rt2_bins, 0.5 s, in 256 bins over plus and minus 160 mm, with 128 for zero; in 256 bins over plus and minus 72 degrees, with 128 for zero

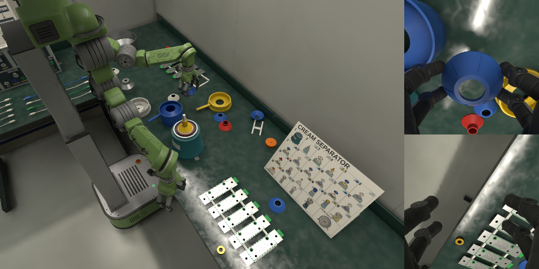R 97 -642 987, 0 0 -100, 86 51 0, 79, tips 19 -47 147, 18 48 147, -18 48 147, -18 -48 147. L 520 -96 930, -1 1 -100, 95 31 0, 63, tips 18 40 146, 18 -39 144, -18 -38 144, -18 39 145. Base. Camera -53 -1101 1919, 35 54 -77, 83 -56 -2

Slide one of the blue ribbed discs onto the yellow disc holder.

0 128 128 128 128 128 128 96 128 128 128 128 128 128 128 128 128 128 128 128 116 89 153 128 128 122 157 128 128 128 128 128 128 128 128 128 128 128 128 128 128 128
